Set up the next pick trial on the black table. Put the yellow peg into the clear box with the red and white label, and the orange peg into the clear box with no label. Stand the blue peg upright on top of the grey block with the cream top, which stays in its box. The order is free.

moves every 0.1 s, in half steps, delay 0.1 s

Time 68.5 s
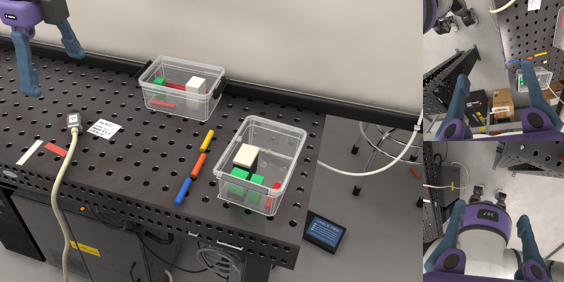C543 R407574287500600500467500405100e386539212 L440585377500600500533500595100e387541436

hold
R500504500 L500504500
R500512500e500512500 L500512500e500512500
R500524500e500524500 L500524500e500524500
R500534500e500534500 L500534500e500534500
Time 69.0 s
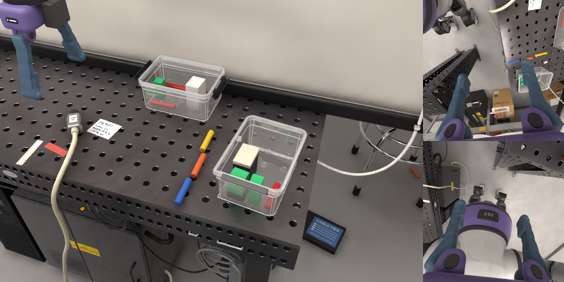C543 R407576287500600500467500405100e386540212 L440587377500600500533500595100e387542436

R500542500e501540498 L500542500e500540500
R500548500e501544498 L500548500e501546503
R500548500e501544498 L500546500e501544503
R500542500e500542500 L500542500e500540500
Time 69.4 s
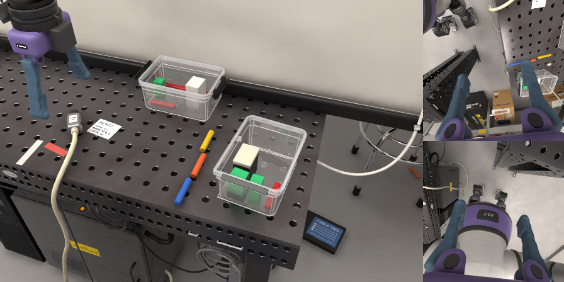C543 R407587287500600500467500405100e387551211 L440598377500600500533500595100e387554437

R500538500e500540500 L500540500e500540500
R500540500e500540500 L500540500e500540500
R500538500e500538500 L500538500e500538500
R500538500e500538500 L500538500e500538500
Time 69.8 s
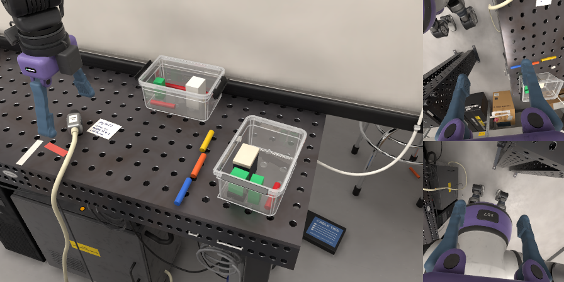C543 R407596287500600500467500405100e387560211 L440607377500600500533500595100e387562437

R500536500e500538500 L500536500e500538500
R500538500e500538500 L500538500e500538500
R500538500e500538500 L500538500e500538500
R500538500e500538500 L500538500e500538500
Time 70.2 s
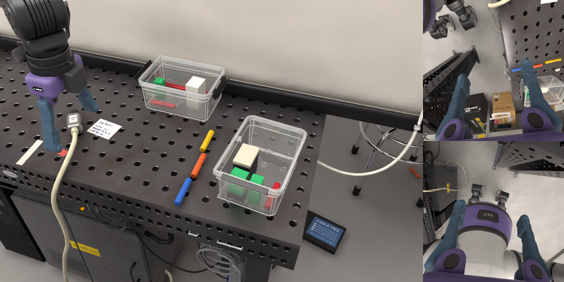C543 R407604287500600500467500405100e387568211 L440616377500600500533500595100e387571437

R500538500e500538500 L500536500e500538500
R500536500e500538500 L500536500e500536500
R500536500e499536502 L500536500e500536500
R500536500e499536502 L500536500e500536500
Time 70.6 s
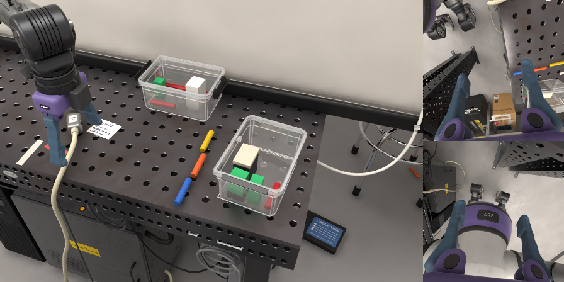C543 R407613287500600500467500405100e387577211 L440624377500600500533500595100e387579437

R500534500e499536502 L500534500e499536497
R500526500e496534503 L500526500e497534496
R500516500e498522504 L500514500e499520497
hold
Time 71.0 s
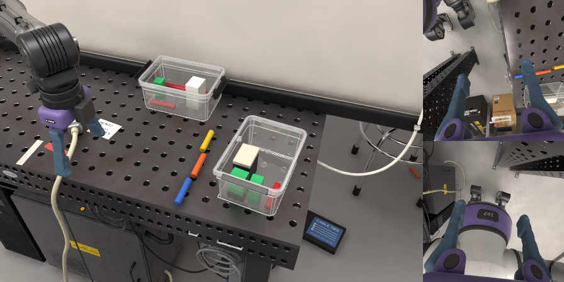C543 R407618287500600500467500405100e386583212 L440629377500600500533500595100e387585436

L500502500
R500502500
hold
hold
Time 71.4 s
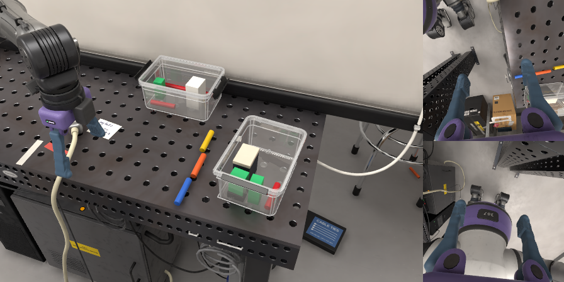C543 R407619287500600500467500405100e386584212 L440629377500600500533500595100e387586436

L504502505500504500460
L511504510500508500460
L518506518502514501460
L526508525502520501460
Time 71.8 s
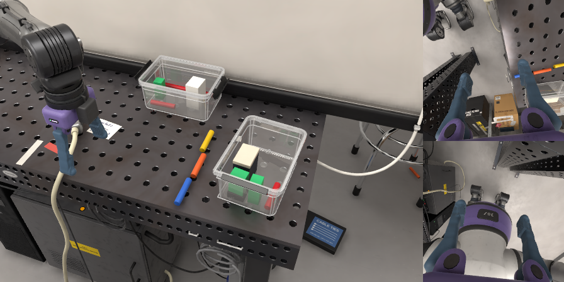C543 R407619287500600500467500405100e386584212 L441630379500600500537500593078e387587436

L534510529502526501471
L538510535504530502500
L542510537504532502500
L542510537504532500500
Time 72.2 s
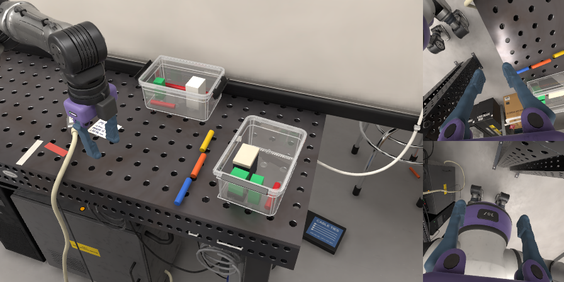C543 R407619287500600500467500405100e386584212 L451632387499600502558499581036e392591437

L542510537504532500500
L540510536504532500500
L540510536503532499500
L540510536502532501500
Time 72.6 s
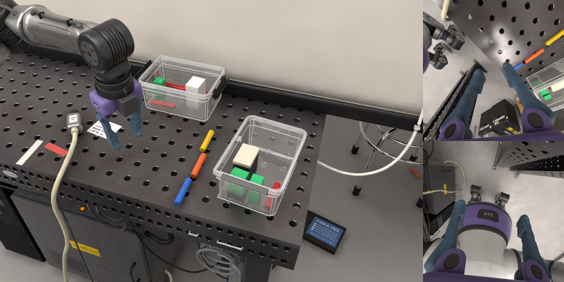C543 R407619287500600500467500405100e386584212 L459634394499600505574497567036e395593437

L542512537504532502500
L542512535504532500500
L542510535504534500500
L540510536504534500500
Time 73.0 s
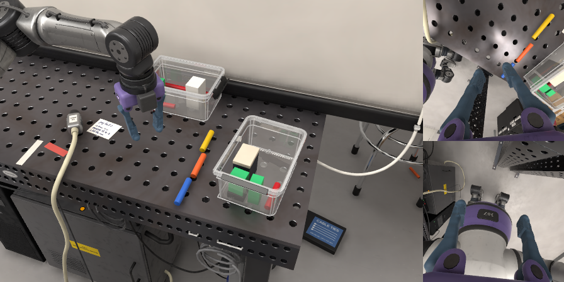C543 R407619287500600500467500405100e386584212 L468637403499600507589498546036e398593436

L540510536503532499500
L542508537503532499500
L542508537504532500500
L541510535504532502500
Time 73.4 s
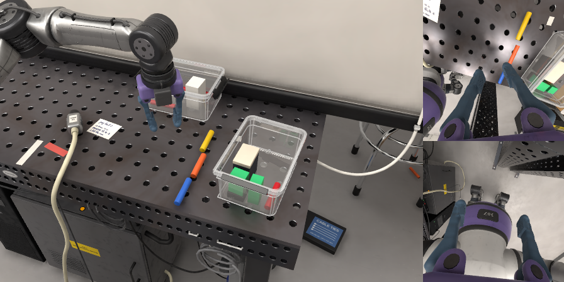C543 R407619287500600500467500405100e386584212 L479639412501599510598497519036e403593433

L541512535502532501500
L542512537503532499500
L542510537504532500500
L542512537504532500500
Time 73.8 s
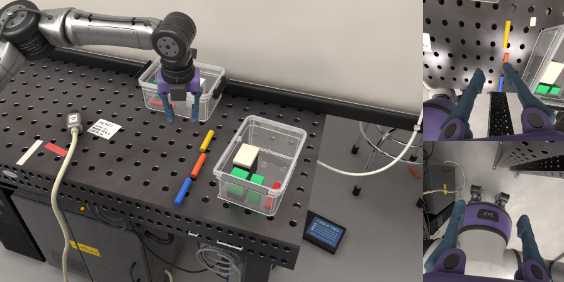C543 R407619287500600500467500405100e386584212 L487641419502599511600499497036e407593431

L542520537503532499500
L539532538503530499500
L533552533503524499500
L525568526502516501500
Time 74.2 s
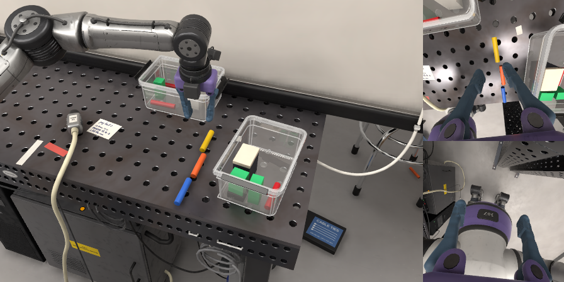C543 R407619287500600500467500405100e386584212 L496647427504599513597499474036e413594427

L515566519502508501500
L508554511501504498500
L502536505
L499522502
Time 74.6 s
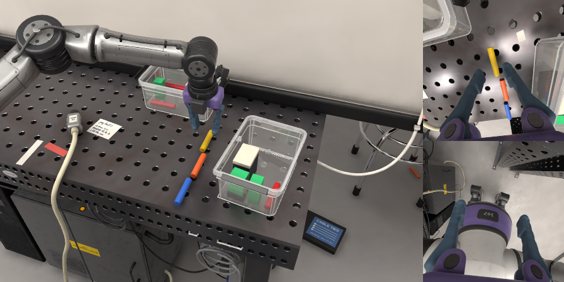C543 R407619287500600500467500405100e386584212 L499661431504599513595500468036e416600427

hold
L500502500
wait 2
L499504502
L501510503
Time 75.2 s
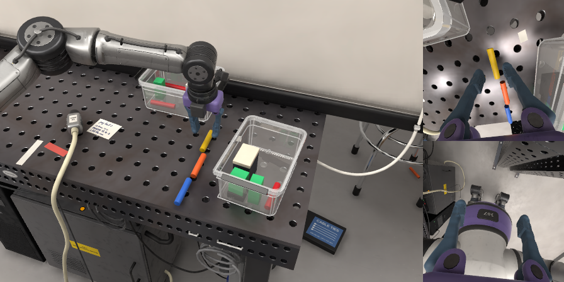C543 R407619287500600500467500405100e386584212 L499662431505599513595500468036e416600428

L501516503
L501520503
L500528504
L502530505
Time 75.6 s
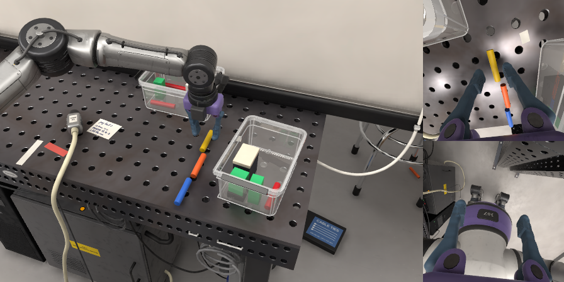C543 R407619287500600500467500405100e386584212 L499666432505599513595500468036e417602428

L503528504
L503522504
L501514503
L502508501
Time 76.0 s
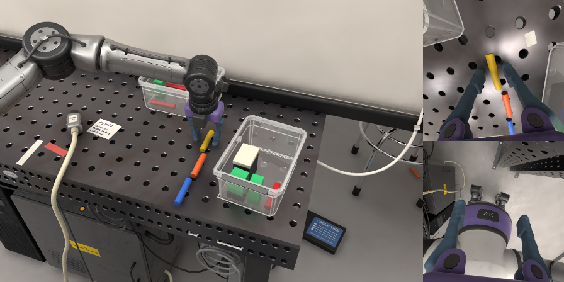C543 R407619287500600500467500405100e386584212 L499672433505599513595500468036e418604428

hold
hold
L500502500500500500490
L500502500500500500490
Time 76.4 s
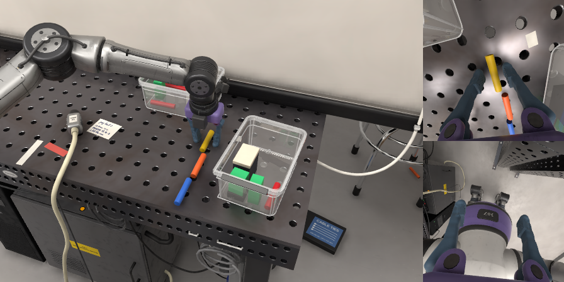C543 R407619287500600500467500405100e386584212 L499672433505599513595500468036e418604428

L500502500500500500490
L500502500500500500470
L500502500
hold
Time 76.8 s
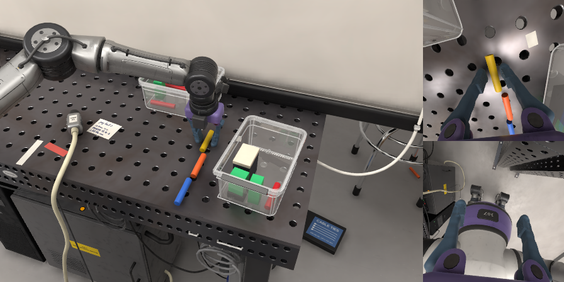C543 R407619287500600500467500405100e386584212 L499672433505599513595500468026e418604428

hold
hold
hold
hold
L500490500
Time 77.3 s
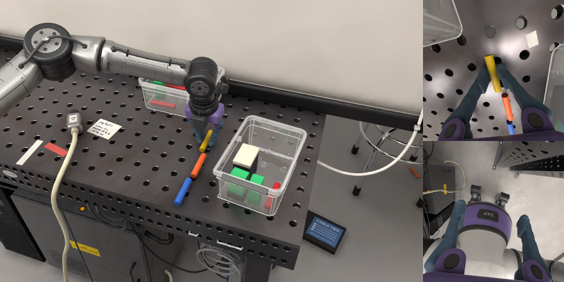C543 R407619287500600500467500405100e386584212 L499672433505599513595500468013e418604428

L500476500
L503458499
L503446499
L500430500
